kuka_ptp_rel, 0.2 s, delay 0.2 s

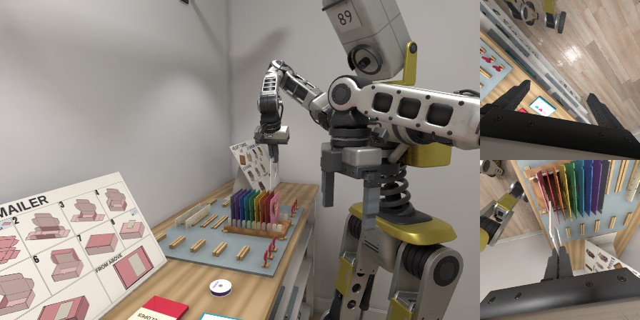R joints -32 132 36 137 -63 86 10, 251 -276 262, -23 -33 -92, 81 -59 1, 1. L joints 80 66 -66 132 -84 103 -114, 320 240 252, 0 0 -100, 0 100 0, 110. Torso joints 475. Base. Camera 639 680 441, -26 -95 -17, -96 27 -2

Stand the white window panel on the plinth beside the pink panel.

R: PTP_REL {A1 -4.80, A2 1.81, A3 5.54, A4 -0.88, A5 0.40, A6 0.76, A7 3.77}
R: GRIP(0.4)
L: PTP_REL {A1 -0.25, A2 0.21, A3 -0.10, A4 0.09, A5 -0.26, A6 -0.26, A7 -0.17}
SET_torso({t1 1.5})
